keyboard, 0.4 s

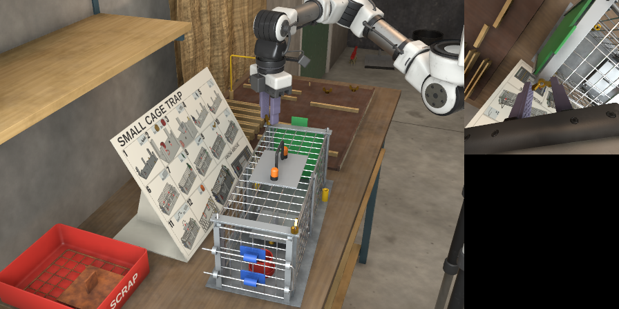R 80 550 1111, 0 100 0, 51 0 -86, 31. Base. Camera 732, -1 51 86, 100 2 0

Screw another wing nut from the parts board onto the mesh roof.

> a1 e38 x31
